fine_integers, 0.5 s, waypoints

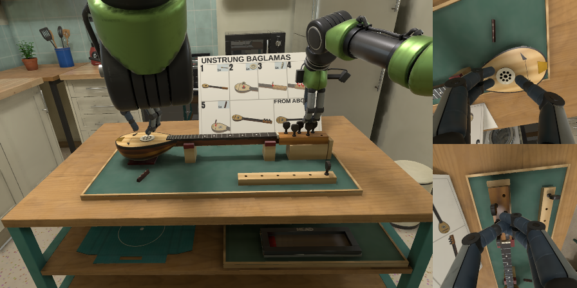R 608 -51 1013, 0 0 -100, -100 -1 0, 0, tips 0 1 142, 12 0 144, -12 0 144. L 598 411 1005, 0 0 -100, 35 94 0, 34, tips 0 26 145, 12 -25 146, -12 -25 147. Base. Camera -102 162 1289, 90 6 -44, 4 -100 -5
60845,-5091,101272,-22314,22081,-69,0,0,57,14159,1152,-44,14421,-1151,38,14416,59773,41058,100527,-5649,-30896,17,3398,0,2611,14541,1151,-2497,14644,-1152,-2495,14661,0,0,0

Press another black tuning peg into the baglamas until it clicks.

60645,-5099,100472,-22332,22115,-31,2,0,2070,12771,1152,-1811,13374,-1152,-1664,13409,59853,41059,100500,-5648,-30889,15,3382,0,2620,14536,1151,-2510,14638,-1152,-2507,14655,12,7,-2
